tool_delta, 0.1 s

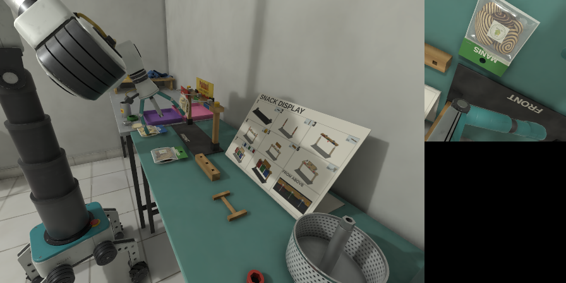R -170 316 750, 37 92 14, -38 1 92, 153, tips 0 53 155, 85 49 199, -85 49 199. Base. Camera 441, 2 45 89, 100 -4 0

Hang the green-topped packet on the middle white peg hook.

R512464520499524499499t500500500i500500500m500500500 B500500500
